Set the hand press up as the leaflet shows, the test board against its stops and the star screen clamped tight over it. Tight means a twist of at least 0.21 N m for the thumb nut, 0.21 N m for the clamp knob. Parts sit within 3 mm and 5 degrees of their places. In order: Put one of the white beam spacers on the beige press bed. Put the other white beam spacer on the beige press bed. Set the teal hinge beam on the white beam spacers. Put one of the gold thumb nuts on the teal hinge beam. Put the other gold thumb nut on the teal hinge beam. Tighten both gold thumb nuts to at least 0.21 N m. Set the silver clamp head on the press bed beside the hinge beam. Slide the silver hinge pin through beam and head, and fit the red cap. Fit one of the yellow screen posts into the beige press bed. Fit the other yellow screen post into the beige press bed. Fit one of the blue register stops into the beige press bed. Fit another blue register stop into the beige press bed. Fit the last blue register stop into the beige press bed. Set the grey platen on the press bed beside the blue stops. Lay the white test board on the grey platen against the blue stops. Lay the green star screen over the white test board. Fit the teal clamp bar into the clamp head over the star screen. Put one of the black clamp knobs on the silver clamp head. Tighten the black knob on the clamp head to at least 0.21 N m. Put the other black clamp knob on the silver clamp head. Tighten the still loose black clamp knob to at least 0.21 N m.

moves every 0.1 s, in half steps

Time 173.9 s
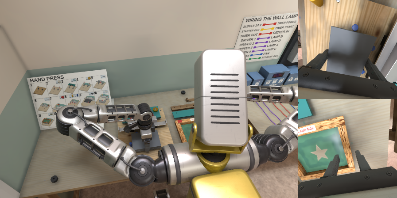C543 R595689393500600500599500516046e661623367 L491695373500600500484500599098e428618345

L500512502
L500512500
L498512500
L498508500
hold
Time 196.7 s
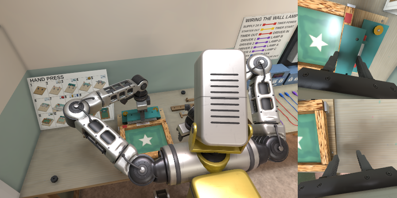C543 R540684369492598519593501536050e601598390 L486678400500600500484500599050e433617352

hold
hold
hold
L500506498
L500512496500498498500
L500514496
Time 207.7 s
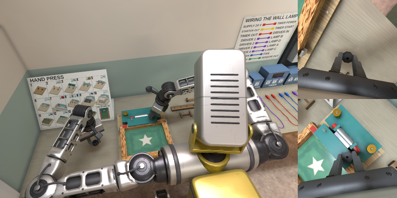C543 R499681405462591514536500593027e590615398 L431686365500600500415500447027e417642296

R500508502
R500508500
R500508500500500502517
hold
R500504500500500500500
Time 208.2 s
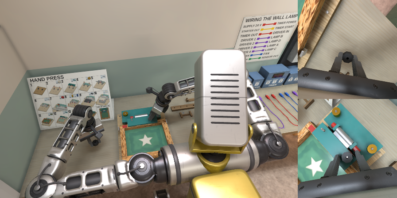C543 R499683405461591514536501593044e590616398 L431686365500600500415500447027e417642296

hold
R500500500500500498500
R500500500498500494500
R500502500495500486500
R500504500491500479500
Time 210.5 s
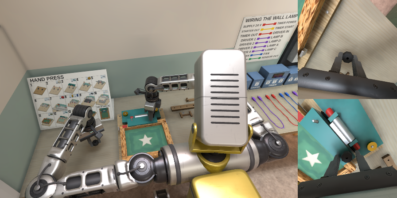C543 R500684405499600500524500597044e571620394 L431686365500600500415500447027e417642296

R500500500500414500500
R500500500500404500500e500506502
R500500500500400500500
R500500500500400500500
R500500500500400500500
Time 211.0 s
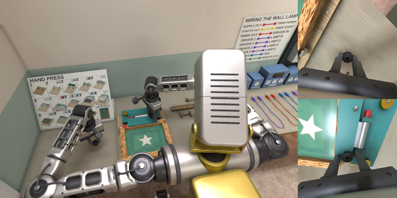C543 R500684405500600499440501580044e571623395 L431686365500600500415500447027e417642296

R500500500500400500500
R502500500500402500500
R500500502500402500500
R500500500500400500500
R500500498500400500500
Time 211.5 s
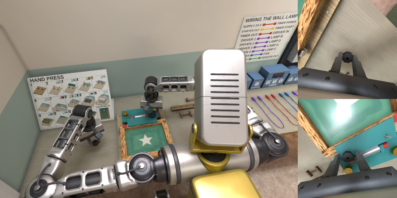C543 R500684405500600499400500499044e571626395 L431686365500600500415500447027e417642296

R500500500500400500500
R500500500500400500500
R498500500500400500500
R498500500500402500500
R500500502500408500500
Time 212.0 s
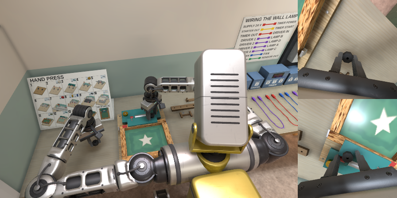C543 R499684405501600500441500419044e571629396 L431686365500600500415500447027e417642296

R500500500500442500500
R500500500500480500500
hold
R500500500500500500472
hold
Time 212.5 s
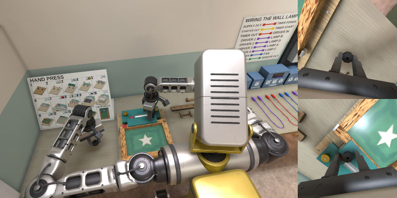C543 R499684405500600500464500407028e571629396 L431686365500600500415500447027e417642296

hold
hold
hold
R500502502
R500502500500508500500
R500504500500546500500
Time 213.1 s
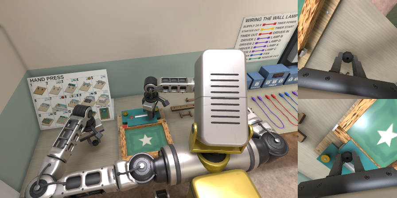C543 R499684405500600500458500409027e571629396 L431686365500600500415500447027e417642296

R500504500500586500500e498490498
R500502500500606500500
R500502500500610500500
R500502500500610500500
R500502500500610500500
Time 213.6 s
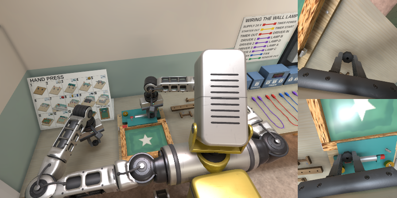C543 R499684405500600500401500485027e571627395 L431686365500600500415500447027e417642296

R500502500500610500500
R500502500500608500500
R500502500500608500500
R502502500500610500500e502482496
R502502500500610500500
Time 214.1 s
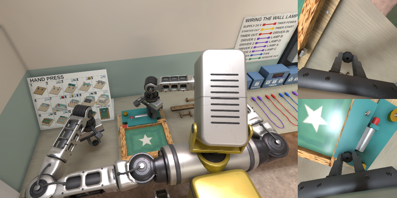C543 R500684405500600499436500577027e571624395 L431686365500600500415500447027e417642296

R500502500500610500500
R500502500500610500500
R500502500500608500500
R500502500500608500500
R500502500500610500500
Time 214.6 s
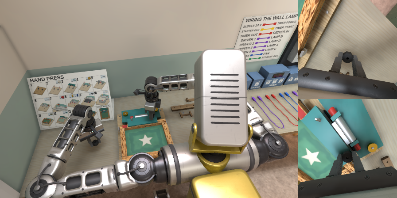C543 R500684405499600500533501594027e571620394 L431686365500600500415500447027e417642296

R500502500500610500500
R500502500500608500500e495478490
R500502500500608500500
R500502502500610500500
R500502502500610500500
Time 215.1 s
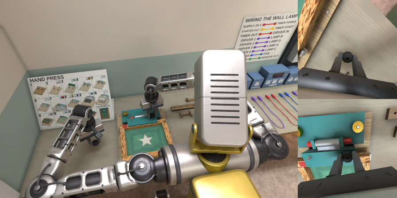C543 R500684405499600500598501521027e569615391 L431686365500600500415500447027e417642296

R500502502500610500500
R500500502500610500500
R500500502500608500500
R502500500500608500500
R502500500500610500500
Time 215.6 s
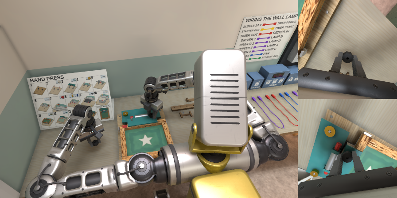C543 R499684405500600501568500427027e567610388 L430686365500600500415500447027e417642296

R502500500500610500500
R502502500500602500500
R502502500500564500500
hold
hold
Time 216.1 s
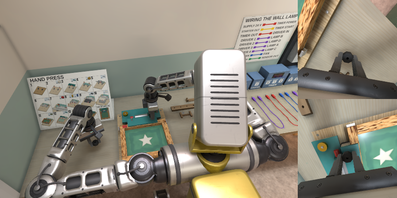C543 R499684405500600500516500401027e565607385 L431686365500600500415500447027e417642296

R502500500500500500500
hold
R502500500500500500515
hold
R500500500500498500500
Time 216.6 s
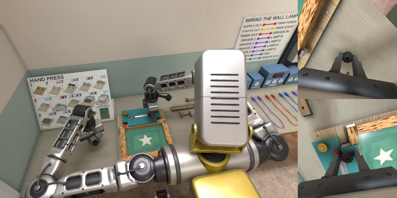C543 R500684405500600500515500401042e566607385 L431686365500600500415500447027e417642296

hold
R498500500500496500500
R498500500500484500500
R500500500498466500500
R500500500498434500500
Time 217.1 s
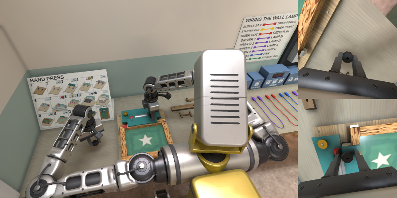C543 R499684405501600500534500406042e566608386 L431686365500600500415500447027e417642296

R500500500500406502500
R500500500500394502500
R500500500500390500500
R500502500500390500500e503514510
R500500500500392500500
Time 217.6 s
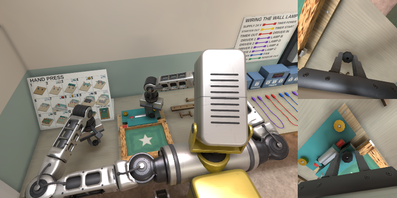C543 R500684405500600500598500478042e568613390 L431686365500600500415500447027e417642296

R502500500500392500500
R500500502500390500500
R500502500500390500500
R500500500500390500500
R500500500500390500500
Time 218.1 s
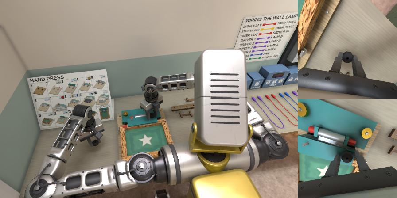C543 R500684405500600500569500573042e570618392 L431686365500600500415500447027e417642296

R500500500500392500500
R500500500500392502500
R500500500500390500500
R498500500500390500500
R498502500500390500500
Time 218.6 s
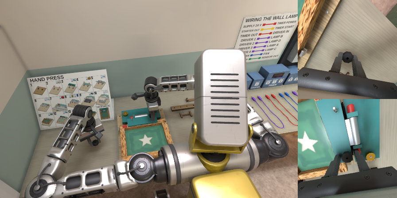C543 R500684405500600500473500596042e571622394 L431686365500600500415500447027e417642296

R500502500500392500500
R500500500500392500500
R500500500500390500500e502506502
R500498500500390500500
R500498500500390500500
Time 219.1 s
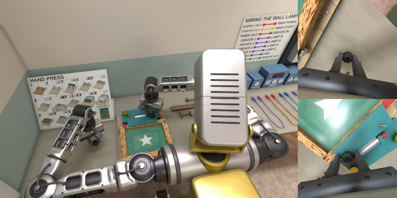C543 R500684405500600500404500526042e571625395 L431686365500600500415500447027e417642296

R500500500500390500500
R502502500500392500500
R500500500500392500500
R500500500500390500500
R500500500500398500500
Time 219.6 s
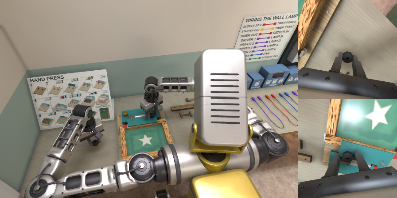C543 R499684405499600500427500431042e571628396 L431686365500600500415500447027e417642296

R500500500500436500500
hold
hold
R500500500500500500474
hold
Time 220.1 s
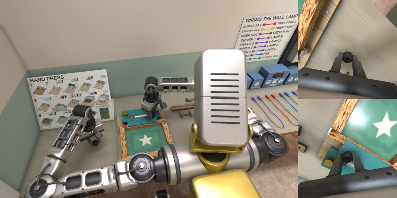C543 R499684405499600500442499419027e571629396 L431686365500600500415500447027e417642296

hold
hold
R500500502500508500500
R500500502500546500500
R502500500500586500500
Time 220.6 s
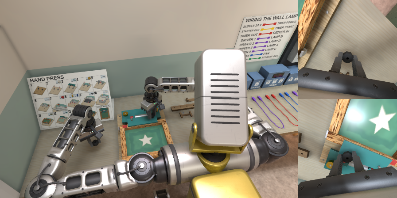C543 R499684405499600500424500434027e571629396 L431686365500600500415500447027e417642296

R502500500500604500500
R500500502500608500500e498484496
R500500500500608500500
R502500500500608500500
R502500500500608500500
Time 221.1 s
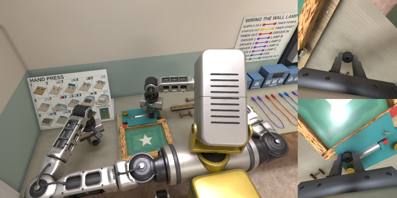C543 R500684405500600500404500529027e571625395 L430686365500600500415500447027e417642296

R502500502500608500500
R500500502500608500500
R500500502500608500500
R500500502500608500500
R500500502500608500500e498484494
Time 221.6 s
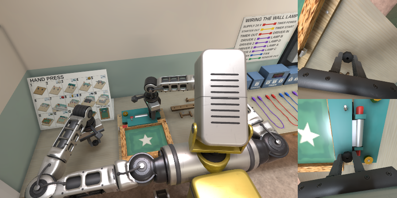C543 R500684405500600500474500597027e571623395 L431686365500600500415500447027e417642296

R500500502500608500500
R500500502500608500500
R500500502500608500500
R500500502500608500500
R500500502500608500500
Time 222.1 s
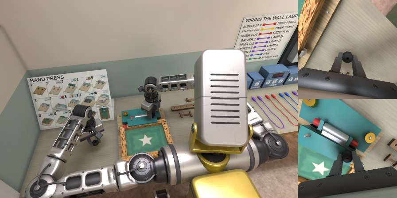C543 R500684405500600500568500573027e570619393 L431686365500600500415500447027e417642296

R500500502500608500500e497478490
R500500502502608500500
R500500500502608500500
R500500500500608500500
R502500500500608500500
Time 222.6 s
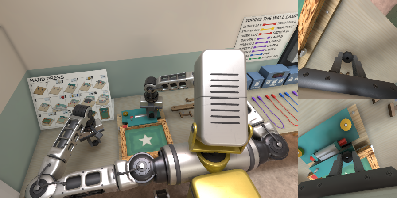C543 R500684404500600500598500480027e569614390 L431686365500600500415500447027e417642296

R502500502500608500500
R502498502500608500500
R502498502500608500500
R502498502500608500500
R502498502500608500500
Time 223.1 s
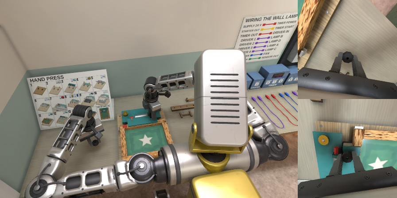C543 R499684405500600500535500406027e567609387 L431686365500600500415500447027e417642296

R502498502500600500500
R502498502500562500500
R502498502500522498500
hold
hold
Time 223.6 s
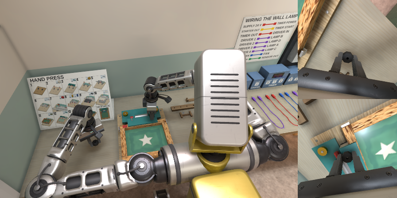C543 R499684405500600500497500400027e565607385 L431686365500600500415500447027e417642296

R502498502500500500515
hold
hold
hold
R498500498500496498500
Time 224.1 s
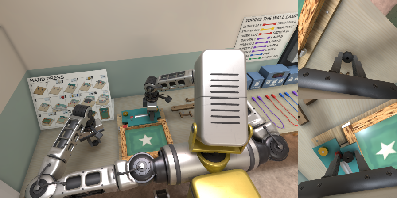C543 R499684405500600500498500400042e566607385 L431686365500600500415500447027e417642296

R498502498500484500500
R500504500500466500500
R502502500500434500500
R500500500500406500500
R500500500500392500500
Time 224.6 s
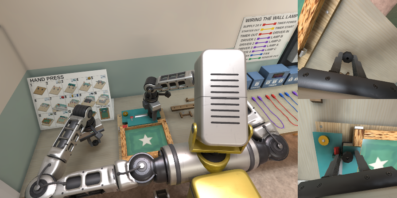C543 R499684405500600500552500415042e567609387 L431686365500600500415500447027e417642296

R500500500500390500500
R498500500500392500500
R500500500500392500500e504514508
R500500502500390500500
R500500500500390500500
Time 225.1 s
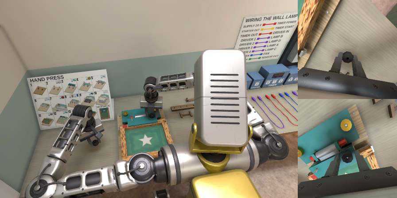C543 R500684405500600500600500501042e568614390 L431686365500600500415500447027e417642296

R500500500500390500500
R500500500500390500500
R500500500500392500500
R500500500500392500500
R500500500500390502500
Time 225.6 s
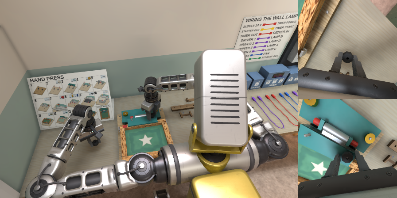C543 R500684405500600500550500586042e570619393 L431686365500600500415500447027e417642296

R500500500500390502500
R500502500500392500500
R500502500500392500500
R500500500500390500500e502506502
R500498500500390500500
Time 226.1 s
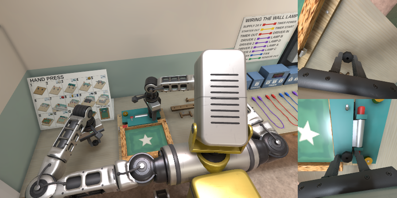C543 R500684406500600500452500588042e571623395 L431686365500600500415500447027e417642296

R500498500500390500500
R500500500500390500500
R500502500500392500500
R500502498500392500500
R500500500500390500500
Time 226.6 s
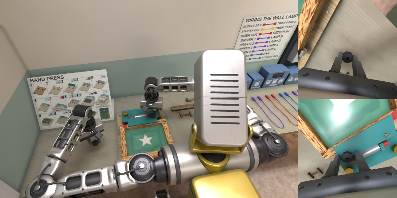C543 R500684405500600500400500504042e571626396 L431686365500600500415500447027e417643296

R500500500500390500500
R500500500500390500500
R500500500500398500500
R500500500500436500500
hold
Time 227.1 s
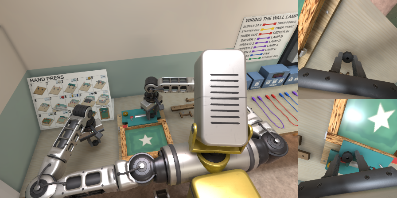C543 R499684405500600500428500431042e571629396 L431686365500600500415500447027e417643296

hold
R500500500500500500474
hold
hold
hold
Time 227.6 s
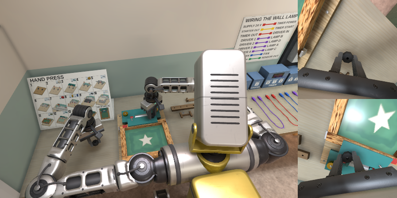C543 R499684405500600500428500430027e571629396 L431686365500600500415500447027e417643296

R500500500500508500500
R500500500500544500500
R500500500500584500500
R500500500500602500500e498486498
R500500500500604500500
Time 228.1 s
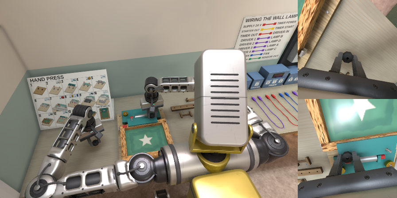C543 R500684405500600500401500485027e571627396 L431686365500600500415500447027e417642296

R500500500500604500500
R500500500500604500500
R500500500500604500500
R500500500500604500500
R500500500500604500500
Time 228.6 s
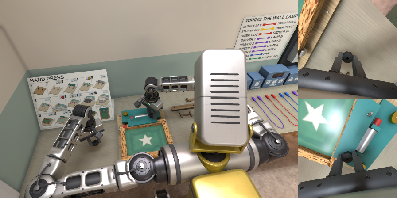C543 R500684405500600500433500574027e571625395 L431686365500600500415500447027e417642296

R500500500500606500500e496482494
R500500500500606500500
R500498500500604500500
R500498500500604500500
R500498500500604500500
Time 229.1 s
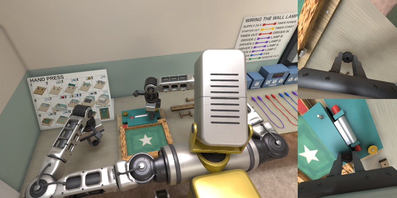C543 R500684405500600500524500597027e571621394 L431686365500600500415500447027e417642296

R500498502500604500500
R500498502500604500500
R500498502500606500500
R500498502500606500500
R500498502500604500500e495480490
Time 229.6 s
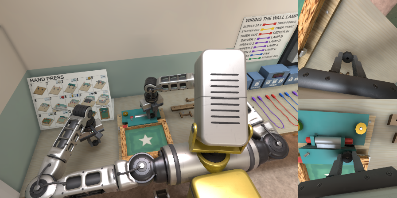C543 R500685405500600500594500533027e570617392 L431686365500600500415500447027e417642296

R500498502500604500500
R500498502500606500500
R500498502500606500500
R500498502500604500500
R500498502500604500500
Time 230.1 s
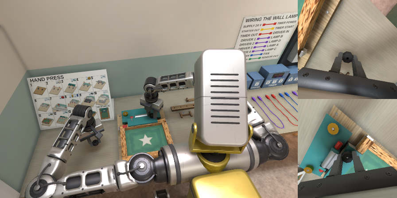C543 R499685405500600500580499440027e568613389 L431686365500600500415500447027e417642296

R500498502500604500500
R500500502502604500500
R500498502502606500500
R500498502500598500500
R500498502500560500500e493484486
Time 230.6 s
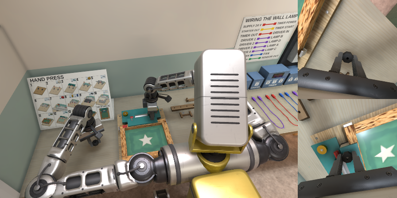C543 R499685405500600499500499400027e566608386 L431686365500600500415500447027e417642296

R500498502500522500500
hold
hold
R500498502500498500515
hold
